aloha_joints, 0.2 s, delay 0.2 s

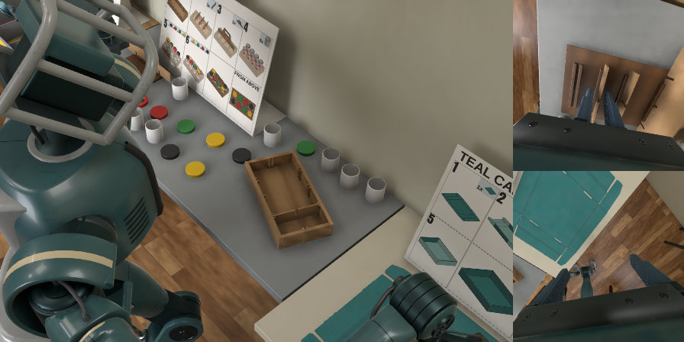R joints 95 54 -75 84 -89 109 -150, 500 -344 263, 0 0 -100, 0 -100 0, 110. L joints 67 131 -112 84 113 -54 69, -12 693 38, 0 0 -100, 80 60 0, 19. Torso joints 354. Base. Camera 269 -727 1124, 6 68 -73, 100 -8 1
[1.170, 2.290, -1.956, 1.472, 1.970, -0.941, 1.213, 0.18, 1.660, 0.948, -1.311, 1.465, -1.552, 1.906, -2.613, 1.00, 0.354, 0.000, 0.000, 0.000]

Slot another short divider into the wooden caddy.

[1.172, 2.286, -1.963, 1.470, 1.969, -0.935, 1.214, 0.00, 1.660, 0.948, -1.311, 1.465, -1.552, 1.906, -2.613, 1.00, 0.354, 0.000, 0.000, 0.000]
